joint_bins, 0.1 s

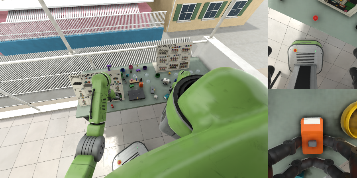R joints 63 29 27 19 154 89 -114, 319 -671 20, 0 0 -100, -91 -41 0, 27, tips 18 -21 146, 18 22 146, -18 5 140, -18 -5 140. L joints -37 6 46 65 108 162 -125, 452 -80 211, 0 0 -100, 0 -100 0, 126, tips 18 74 147, 18 -74 147, -18 -74 147, -18 74 147. Torso joints 831. Base. Camera 94 -44 847, 48 -31 -82, -55 -84 0

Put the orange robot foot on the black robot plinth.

128 123 135 130 126 133 128 24 128 128 128 128 127 128 128 128 128 128 128 128 128 128 128 128 128 128 128 255 128 128 128 128 128 128 128 128 128 128 128 128 128 128 128 128
